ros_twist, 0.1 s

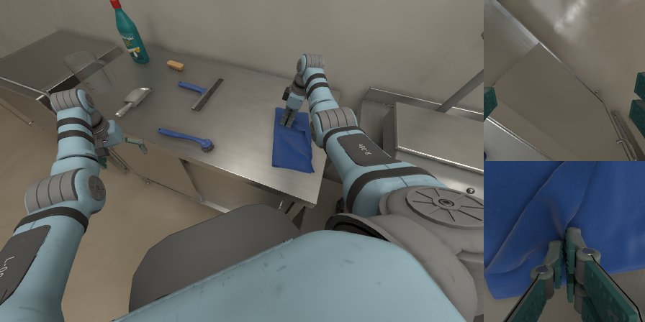R 510 -393 21, 3 10 -99, -70 71 5, 2. L 552 212 39, 0 0 -100, 0 100 0, 120. Camera 84 -26 564, 50 -20 -85, -37 -93 0

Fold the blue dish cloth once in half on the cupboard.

right_twist: {linear: {x: 0.000, y: 0.000, z: 0.000}, angular: {x: 0.00, y: 0.00, z: 0.00}}
right_gripper: {position: 0.005}
left_twist: {linear: {x: 0.000, y: 0.000, z: 0.000}, angular: {x: 0.00, y: 0.00, z: 0.00}}
left_gripper: {position: 0.120}
